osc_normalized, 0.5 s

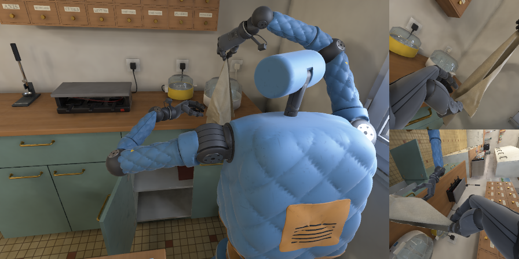R 487 111 1249, 70 -16 -70, 9 99 -14, 0, tips 16 39 125, 24 52 126, 6 49 126, -13 48 121. L 493 201 988, -25 -94 -24, -95 29 -13, 32, tips 17 -23 124, 26 -71 125, 6 -71 124, -15 -71 121. Camera -451 408 1462, 84 -16 -51, -16 -99 5

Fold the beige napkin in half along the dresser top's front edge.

[0.000, 0.000, 0.000, 0.000, 0.000, 0.000, 1.00, 0.000, 0.000, 0.000, 0.000, 0.000, 0.000, 0.000, 0.000, 0.000, 0.000, 0.000, 0.000, -0.037, -0.177, -0.052, 0.000, 0.000, 0.000, 0.32, 0.000, 0.000, 0.000, 0.000, 0.000, 0.000, 0.000, 0.000, 0.000, 0.000, 0.000, 0.000]
